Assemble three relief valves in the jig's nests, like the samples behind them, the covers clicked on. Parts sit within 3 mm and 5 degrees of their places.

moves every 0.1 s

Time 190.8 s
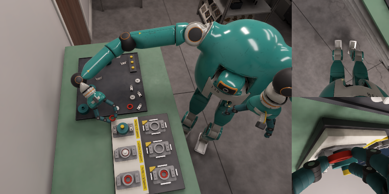C558 R458713352559562448576480562026t500477646i512522646m488518646e478662432 L588653319499600500413499549126t500575645i512426647m488426647e654622293

R494491516519504520500
R491491522521505522500
R489492529522505522500
R489494533523505522500
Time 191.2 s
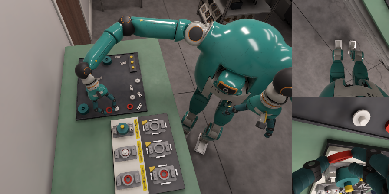C558 R454710362531589468585489551026t500477646i512522646m488518646e478646441 L588653319499600500413499549126t500575645i512426647m488426647e654622293

R490495535523505521500
R493497536523504520500
R494499536524504520500t500504499i500495499m500499500
R496500536525505520500
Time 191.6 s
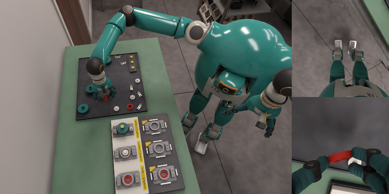C558 R450709378500600501590500544025t500477646i512522646m488518646e479638446 L588653319499600500413499549126t500575645i512426647m488426647e654622293

R498501536525505520500
R500503536525505520500t500504499m500499500
R502506536525505519500
R504508536526504518500
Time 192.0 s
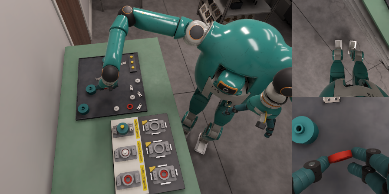C558 R449710396472588538591512539025t500478646i512522647m488517646e479639444 L588653319499600500413499549126t500575645i512426647m488426647e654622293

R506510534526504517500
R507512530526505517500
R507514525525505516500e495520474
R506515518521504513500e497510469
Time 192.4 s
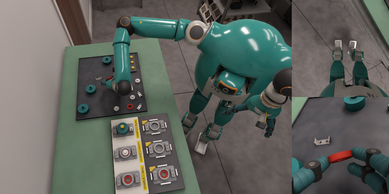C558 R451715410456558569590521539024t500478646i512522647m488517646e477647437 L588653319499600500413499549126t500575645i512426647m488426647e653622293

R503514510515502509500e498504471
R501511505507501505500i500494499e499502481
R501512503t500503499i500495499e500504490
R500505500500500500500e500500496
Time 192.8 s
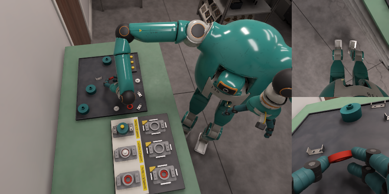C558 R452720413453544577588523541024t500478646i512522647m488517646e477649428 L588653319499600500413500549126t500575645i512426647m488426647e653622293

hold
hold
hold
R500503500
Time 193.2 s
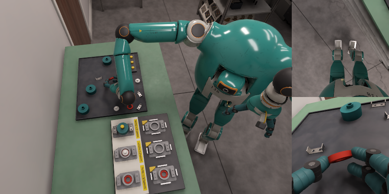C558 R452720413453544577588523541024t500478646i512522647m488517646e477649427 L588653319499600500413499549126t500575645i512426647m488426647e653622293

R500507501
R500505500
hold
hold
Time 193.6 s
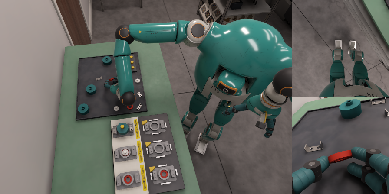C558 R452722413453544577588523541024t500478646i512522647m488517646e477650427 L588653319499600500413499549126t500575645i512426647m488426647e653622293

R500500500
Rt500502499i500496499e500497497
Rt500501500i500499500
R500499500t500499500i500501500m500501500
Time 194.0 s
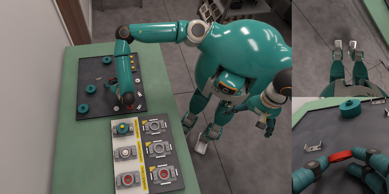C558 R452722413453544577588523541025t500477646i512522647m488517646e477649426 L588653319499600500413499549126t500575645i512426647m488426647e653622293

Rt500498500i500502500m500503500
R500499500t500497500i500503500m500504500
Rt500496500i500504500m500505500
R500499500t500493500i500506500m500510501
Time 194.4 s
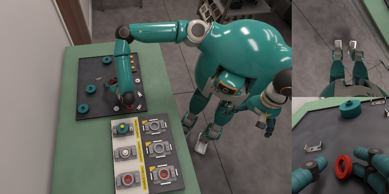C558 R452722413453544577588523541033t500474646i512526647m488521646e477649426 L588653319499600500413499549126t500575645i512426647m488426647e653622293

R500493500m500509501
R500488500498500499500
R500488501490500494500m500504500
R499490502481500488500
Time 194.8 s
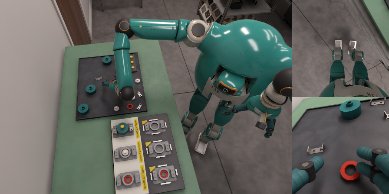C558 R452718413456554572590521538043t500469646i512530647m488529647e477644431 L588653319499600500413499549126t500575645i512426647m488426647e653622293

R499491503476500485500
R499493503474500484500
R499495502473500484500
R500496502473500483500
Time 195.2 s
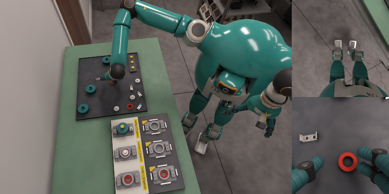C558 R452716414474586543594513532044t500469646i512530647m488530647e482631450 L588653319499600500413499549126t500575645i512426647m488426647e653622293

R500496503473500483500
R499496503473500484500
R499496502475500485500
R500496501479500488500
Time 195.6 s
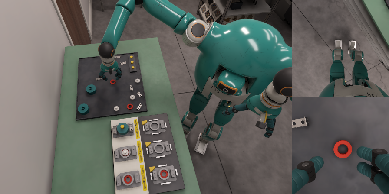C558 R452714414496600507596502529044t500469646i512530647m488530647e490623465 L588653319499600500413499549126t500575645i512426647m488426647e654622293

R500498500487500493500
hold
hold
hold
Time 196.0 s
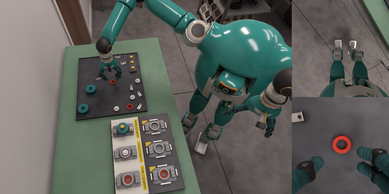C558 R452714413500600500596500528044t500469646i512530647m488530647e492621467 L588653319499600500413499549126t500575645i512426647m488426647e653622293

R500501502500493499500
R500503504500486499500
R500504505500483500500
R500506504500484500500
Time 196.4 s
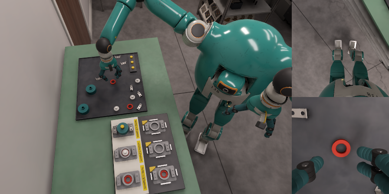C558 R452715415500600500588500547044t500469646i512530647m488530647e493621468 L588653319499600500413499549126t500575645i512426647m488426647e653622293

R500517502500491500500
R500528500500497500500
R499522500
R499510500
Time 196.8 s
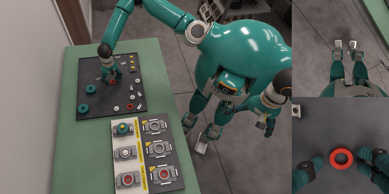C558 R452724415500600500585500552044t500469646i512530647m488530647e490623465 L588653319499600500413499549126t500575645i512426647m488426647e653622293

R500502500
hold
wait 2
Rt500509500i500491500m500492500
Rt500512500i500487500m500488500
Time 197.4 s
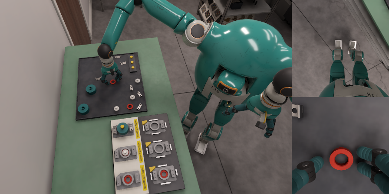C558 R452724415500600500585500552041t500470646i512528647m488529647e490624465 L588653319499600500413499549126t500575645i512426647m488426647e653622293

Rt500512500i500487500m500488500
Rt500502499i500498499m500498499
Rt500503498i500497498m500498499
R500500500m500499499
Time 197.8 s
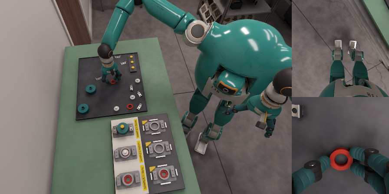C558 R452724415500600500586500552025t500478645i512520647m488521646e490624465 L588653319499600500413499549126t500575645i512426647m488426647e653622293

R500498500t500505499i500496499m500497499
R500495501i500497500m500497500
R500490501
R500486500
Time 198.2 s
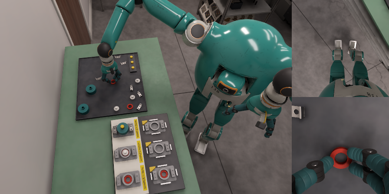C558 R452722416500600500586500552018t500483644i512517646m488518646e491623466 L588653319499600500413499549126t500575645i512426647m488426647e653622293

R500484499i500499500e504499507
R501484500t500498501i500501500m500501500
R500488500t500501500i500499500m500499500
Rt500501500
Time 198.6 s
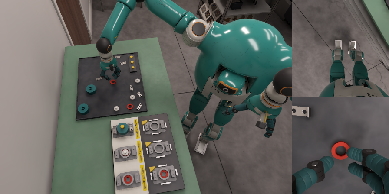C558 R452715416500600500586500552018t500482645i512516646m488518646e493622468 L588653319499600500413499549126t500575645i512426647m488426647e654622293

Rm500498500
Rt500499501i500501501m500500501
R500500500500498500500t500499500i500501500m500501500 L500500500
R500499500500490500500t500496500i500503500m500503500
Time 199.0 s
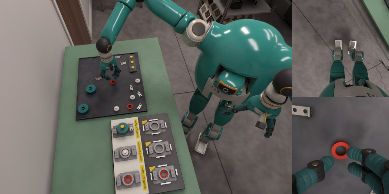C558 R452715415500600500584500555017t500483645i512516646m488517646e493622468 L588653319499600500413499549126t500575645i512426647m488426647e654622293

R501498499500483500500t500491500i500508500m500508500
R501499499500488500500t500488500i500512500m500511500
R500500499500496500500t500490500
Rt500495500
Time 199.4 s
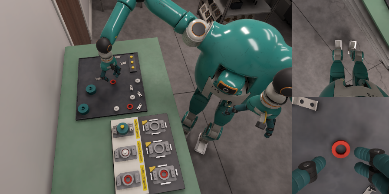C558 R453715415500600500575500566039t500471645i512527646m488527646e493622468 L588653319499600500413499549126t500575645i512426647m488426647e654622293

hold
R500500500500499500500
R500503500500495500500
R500506500500491500500
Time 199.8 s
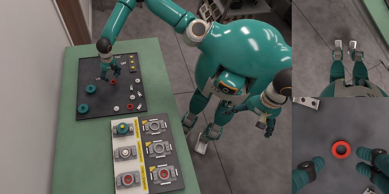C558 R453715415500600500572500570041t500470645i512529646m488529646e493622468 L588653319499600500413499549126t500575645i512426647m488426647e654622293

R500507500500489500500
R500508501500490500500
R500514501500494500500
R500520500
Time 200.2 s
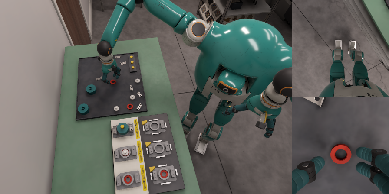C558 R453721415500600500563500578041t500470645i512529646m488529646e491623467 L588653319499600500413499549126t500575645i512426647m488426647e654622293

R500516500
R500508500
hold
R500501500
hold
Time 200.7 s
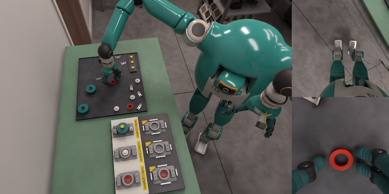C558 R453724415500600500563500578041t500470645i512529646m488529646e490624465 L588653319499600500413499549126t500575645i512426647m488426647e654622293

hold
Rt500503500i500497500m500496500
R500499500t500511500i500489500m500488500
Ri500489500
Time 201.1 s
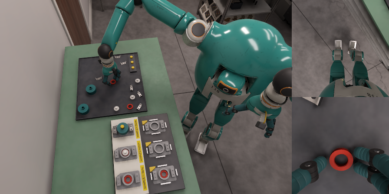C558 R453724415500600500563500578030t500476645i512523646m488522647e490624465 L588653319499600500413499549126t500575645i512426647m488426647e654622293

Rt500510500i500489500m500490500
Rt500501499i500499499m500499499
Ri500501499m500499499
hold
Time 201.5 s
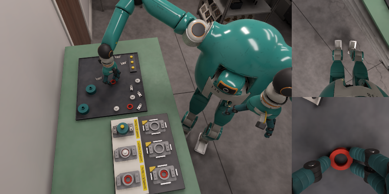C558 R453724415500600500563500578025t500478645i512520646m488520646e490624465 L588653319499600500413499549126t500575645i512426647m488426647e654622293

R500497500t500504500i500498500m500496499
R500493500i500497500
R500488500
R500485500t500501500
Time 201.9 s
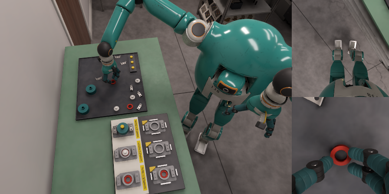C558 R452720415500600500563500578018t500482645i512518646m488517646e491623466 L588653319499600500413499549126t500575645i512426647m488426647e654622293

R500484500t500501501i500499501m500499501
R500487500t500501500i500500501m500500501
Rt500500501m500501501
Rt500501500i500499500m500499500
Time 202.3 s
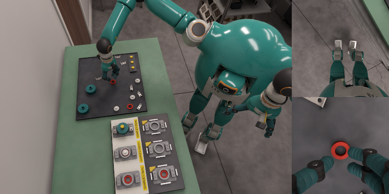C558 R452716415500600500563500578018t500482645i512518647m488517647e493622468 L588653319499600500413499549126t500575645i512426647m488426647e654622293

R500500500t500503499i500497499m500498499
R500498500500493500500t500501499i500499499m500500499
R500496499500484500500t500494500i500506500m500506500
R500497499500485500500t500487501i500512501m500512501
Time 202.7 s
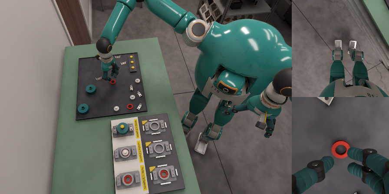C558 R452715415500600500551500586021t500481645i512519646m488519646e493622468 L588653319499600500413499549126t500575645i512426647m488426647e654622293

R500499500t500487501i500512501m500512501
Ri500508500
hold
hold
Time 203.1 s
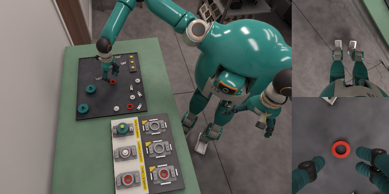C558 R452715415500600500548500587041t500470646i512529647m488528647e493621468 L588653319499600500413499549126t500575645i512426647m488426647e654622293

R500506500
R500515500
R499519500
R499518500
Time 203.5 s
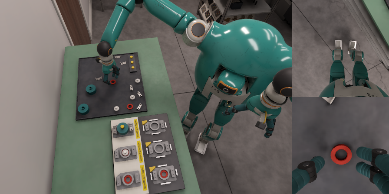C558 R452721415500600500549500587042t500470646i512529647m488529647e491623466 L588653319499600500413499549126t500575645i512426647m488426647e654622293

R500513500
R500507500
R500503500500500500500
hold
